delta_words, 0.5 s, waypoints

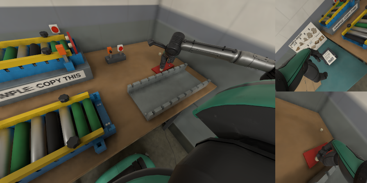R 185 357 505, 1 100 4, 31 -4 95, 0, tips 15 45 123, 24 50 125, 7 52 125, -10 43 56, -22 42 51. L -581 182 -206, 0 100 1, 35 1 -94, 46, tips 15 -16 124, 24 -78 126, 7 -77 125, -10 -40 66, -22 -39 59. Base. Head -32 42. Camera 1245, 7 77 64, 100 -9 0

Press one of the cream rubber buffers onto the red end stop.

R right 1 down 12 away 1 tipaway 0t502513495i498493497m499494497r500500500l500500500 L away 1 close 1t500499500i500500500m500500500r500500500l500500499 B500500500
